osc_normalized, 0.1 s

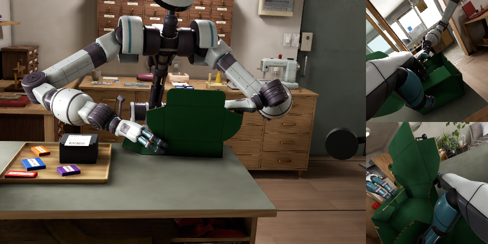R 684 -155 896, -2 90 -44, 100 4 4, 119, tips 20 -45 129, 30 160 131, 5 160 132. L 727 63 945, -8 -37 -92, 23 89 -38, 53, tips 21 -22 153, 30 -95 154, 6 -96 155. Base. Camera 2174 -510 1361, -93 27 -24, 27 96 6

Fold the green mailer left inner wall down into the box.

[-0.015, 0.025, 0.007, 0.030, 0.015, -0.054, -1.00, 0.000, 0.000, 0.000, 0.000, 0.000, 0.000, 0.000, 0.000, 0.000, -0.002, -0.003, 0.002, -0.048, 0.019, 0.013, 0.08, 0.000, 0.000, 0.000, 0.000, 0.000, 0.000, 0.000, 0.000, 0.000, 0.000, 0.000, 0.000]
